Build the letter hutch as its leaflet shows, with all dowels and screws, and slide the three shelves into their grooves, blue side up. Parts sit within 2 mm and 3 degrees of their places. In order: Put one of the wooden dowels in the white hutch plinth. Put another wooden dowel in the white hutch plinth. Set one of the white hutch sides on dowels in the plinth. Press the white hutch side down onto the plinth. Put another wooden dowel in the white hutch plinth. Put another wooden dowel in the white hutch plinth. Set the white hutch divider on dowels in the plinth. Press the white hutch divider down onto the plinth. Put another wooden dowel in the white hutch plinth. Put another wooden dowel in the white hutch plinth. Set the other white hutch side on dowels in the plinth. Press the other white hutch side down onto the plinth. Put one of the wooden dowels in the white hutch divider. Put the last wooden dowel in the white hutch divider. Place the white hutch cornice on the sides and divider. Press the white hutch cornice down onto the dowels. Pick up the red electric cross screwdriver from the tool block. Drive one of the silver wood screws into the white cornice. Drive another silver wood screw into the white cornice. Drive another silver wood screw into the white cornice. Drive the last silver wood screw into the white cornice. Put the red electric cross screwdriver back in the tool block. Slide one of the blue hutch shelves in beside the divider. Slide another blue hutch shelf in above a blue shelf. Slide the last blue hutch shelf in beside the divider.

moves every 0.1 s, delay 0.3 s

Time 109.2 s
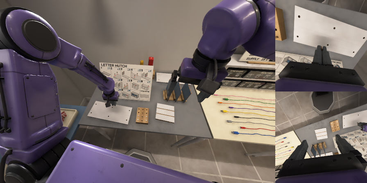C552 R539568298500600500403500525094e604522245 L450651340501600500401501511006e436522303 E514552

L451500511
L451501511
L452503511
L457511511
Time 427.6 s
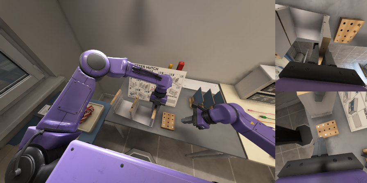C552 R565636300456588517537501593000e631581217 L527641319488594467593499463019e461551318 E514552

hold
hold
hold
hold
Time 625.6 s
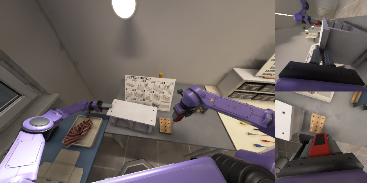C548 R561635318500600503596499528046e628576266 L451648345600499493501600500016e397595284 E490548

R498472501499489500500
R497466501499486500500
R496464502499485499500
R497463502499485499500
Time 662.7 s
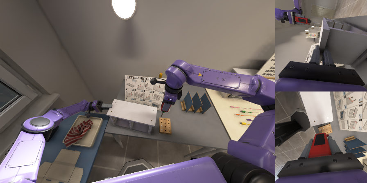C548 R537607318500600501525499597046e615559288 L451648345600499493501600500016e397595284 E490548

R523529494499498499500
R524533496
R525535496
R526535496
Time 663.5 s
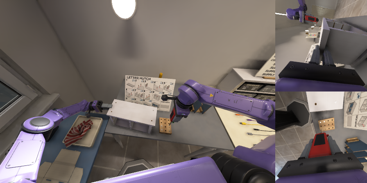C548 R554627312500600500515500599046e626573270 L451648345600499493501600500016e397595284 E490548

R503529500
R501520500
R500510500
hold
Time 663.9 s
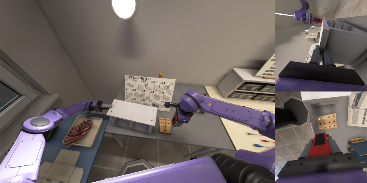C548 R558640312501600500515500599046e628576266 L451648345600499493501600500016e397595284 E490548

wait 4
R499498501
hold
hold
hold
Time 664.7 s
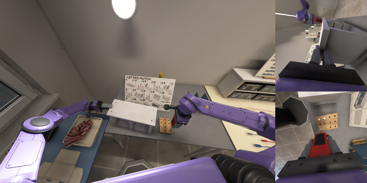C548 R559643312501600500515500599046e628577266 L451648345600499493501600500016e397595284 E490548

hold
R500500499
hold
hold
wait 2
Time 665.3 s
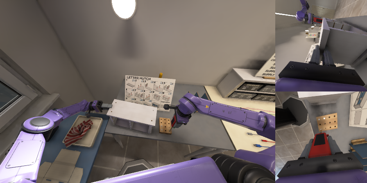C548 R558643312501600500515499599046e628577266 L451648345600499493501600500016e397595284 E490548

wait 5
R500498500
hold
hold
R499498500
hold
hold
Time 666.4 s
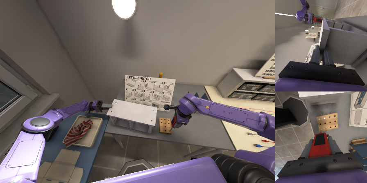C548 R559643311501600500515500599046e628577266 L451648345600499493501600500016e397595284 E490548

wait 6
R500500501
hold
R500501500
hold
R500501500
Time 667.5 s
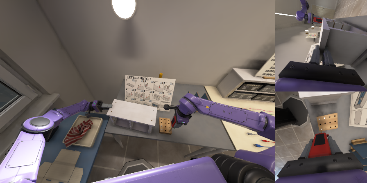C548 R558643311501600500515500599046e628577266 L451648345600500493500600500016e397595284 E490548

hold
R499501501
R499501500
R500501500
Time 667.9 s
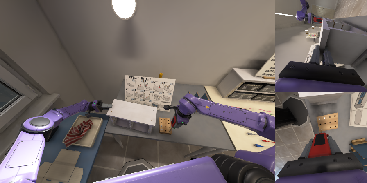C548 R559643311501600500515500599046e628577266 L451648345600500493500600500016e397595284 E490548

R500501500
hold
R499501501
hold
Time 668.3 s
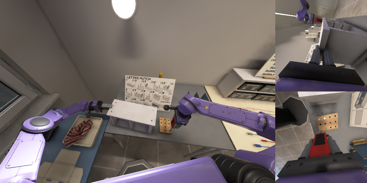C548 R558644311501600500515500599046e628577266 L451648345600500493500600500016e397595284 E490548

R500501500
R500501500
R500501500
R500499501
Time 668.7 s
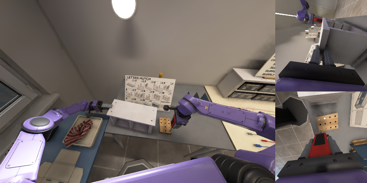C548 R558644311501600500515499599046e628577266 L451648345600500493500600500016e397595284 E490548

hold
hold
hold
hold
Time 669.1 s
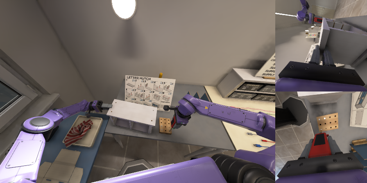C548 R559645311501600500515500599046e628577266 L451648345600500493500600500016e397595284 E490548

R499499500
hold
R499500500
hold
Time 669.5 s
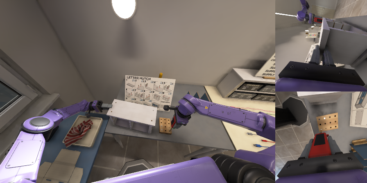C548 R558644311501600500515500599046e628577266 L451648345600500493500600500016e397595284 E490548

R500501500
hold
hold
hold
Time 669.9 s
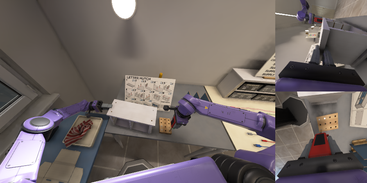C548 R558645311501600500515499599046e628577266 L451648345600499493501600500016e397595284 E490548

R500500501
hold
hold
hold
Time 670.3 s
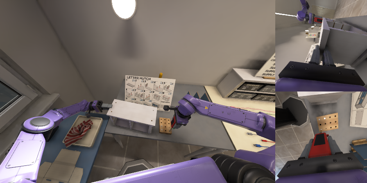C548 R558645311501600500515499599046e628577266 L451648345600499493501600500016e397595284 E490548

hold
hold
hold
hold
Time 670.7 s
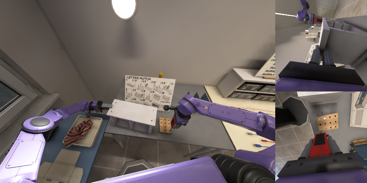C548 R558645311501600500515500599046e628577266 L451648345600499493501600500016e397595284 E490548

hold
hold
R500499500
R500498500
R500497501
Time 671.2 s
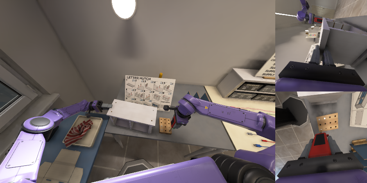C548 R558645311501600500515500599046e628577266 L451648345600499493501600500016e397595284 E490548

R500496501
hold
hold
hold
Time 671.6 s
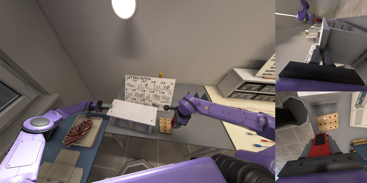C548 R559644311501600500515500599046e628577266 L451648345600499493501600500016e397595284 E490548

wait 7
R499498500
R501498500500500501500
hold
R502499500500500502500
hold
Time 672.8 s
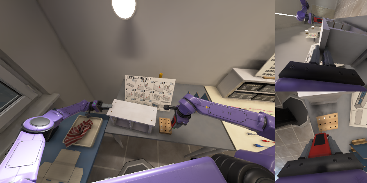C548 R559643311501600500515500599046e628577266 L451648345600500493500600500016e397595284 E490548

hold
hold
hold
hold
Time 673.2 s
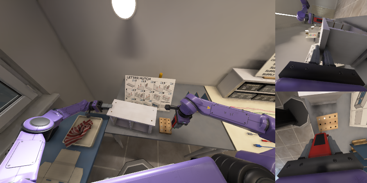C548 R559643311499600500515500599046e628578264 L451648345600500493500600500016e397595284 E490548

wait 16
R500499501
hold
hold
hold
hold
hold
hold
hold
hold
hold
R500500500
R500501500
hold
R500501500
hold
R500501501
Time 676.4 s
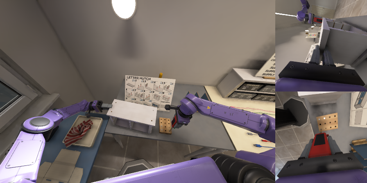C548 R559644311499600500515500599046e628578264 L451648345600500493500600500016e397595284 E490548

R499501501
hold
R500501500
hold
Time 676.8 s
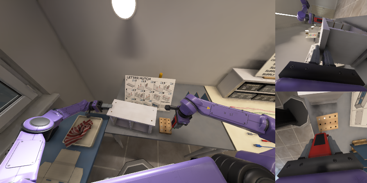C548 R559644311499600500515500599046e628578264 L451648345600500493500600500016e397595284 E490548

hold
R499499501
hold
hold
